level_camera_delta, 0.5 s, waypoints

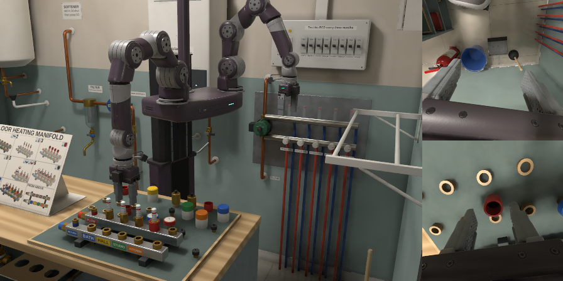R -295 575 1248, 0 100 0, 88 0 -47, 52. L 340 351 1691, 0 100 0, 65 0 76, 94. Base. Camera 1505, 0 28 96, 100 0 0

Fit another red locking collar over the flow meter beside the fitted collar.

R500527499500499500500 L500500500500500500500 B500500500
